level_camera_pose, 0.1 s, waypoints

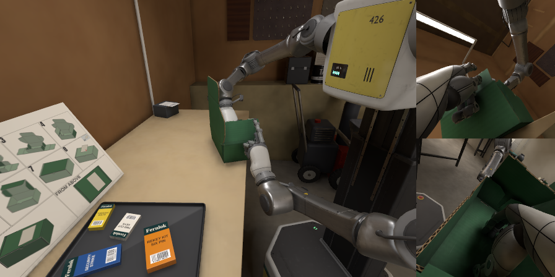R 91 395 802, 0 100 -1, 16 0 -99, 62, tips 12 12 134, 25 90 135, 6 90 135, -12 90 131. L 143 365 675, -23 20 95, 5 98 -20, 0, tips 30 -105 101, 29 -155 104, 5 -35 83, -11 -34 77. Camera 1263, -2 43 90, 100 4 0
R523599451500600499516500401062t500500500i500500500m500500500r500500500 L536591419477520595505598480000t500500500i500500500m500500500r500500500

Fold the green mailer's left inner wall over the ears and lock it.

R523601451500600499515499401060t500502500m500498501 L536591419478520595505598481000i500500501m503501499r500500501
